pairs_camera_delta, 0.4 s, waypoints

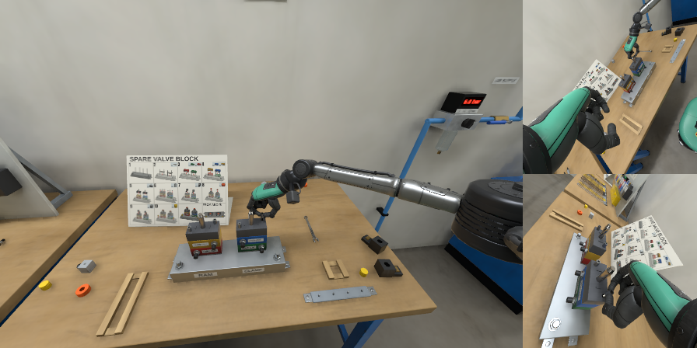R 1 137 594, -7 85 53, -96 -20 19, 0, tips 17 35 106, 19 55 108, 7 45 62, -10 42 56, -22 42 51. L -355 70 178, 0 85 52, -40 47 -78, 12, tips 17 -28 106, 17 -67 108, 6 -44 74, -10 -40 66, -21 -39 59. Base. Camera 600, 1 -85 -52

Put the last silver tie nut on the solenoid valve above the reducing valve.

R: position x=-2 y=+1 z=+1 rotation rx=+0.0 ry=-0.1 rz=+1.1 grip=-1 thumb thumb_x=+0 thumb_y=+5 thumb_z=-2 index index_x=+1 index_y=-5 index_z=-3 middle middle_x=+0 middle_y=+0 middle_z=+0 ring ring_x=+0 ring_y=+0 ring_z=+0 little little_x=+1 little_y=-1 little_z=+0 | L: position x=-1 y=+0 z=+0 grip=+1 thumb thumb_x=+0 thumb_y=+0 thumb_z=+0 index index_x=+0 index_y=+0 index_z=+0 middle middle_x=+0 middle_y=+0 middle_z=+1 ring ring_x=+0 ring_y=+0 ring_z=+0 little little_x=+0 little_y=+0 little_z=+0 | base forward=+0 left=+0 turn_left=+0.0
